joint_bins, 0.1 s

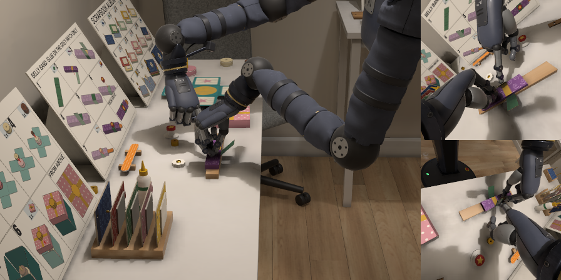R joints 54 26 -66 69 78 -81 -83, 538 -145 50, 14 -26 -96, -46 84 -29, 0, tips 33 78 95, 26 143 97, 5 40 64, -10 37 59, -22 38 54. L joints 15 3 -49 99 -15 -82 49, 463 -25 41, 0 0 -100, -100 1 0, 0, tips 15 -43 124, 24 -49 125, 5 -49 125, -10 -43 56, -22 -42 51. Torso joints 762. Camera 341 1471 740, 8 -91 -41, -100 -7 -3

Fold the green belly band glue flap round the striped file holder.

128 128 128 129 128 128 128 2 128 128 128 128 128 128 128 128 128 128 128 128 128 128 128 128 128 128 128 128 128 128 0 128 128 128 128 128 128 128 128 128 128 128 128 128 128 128 128
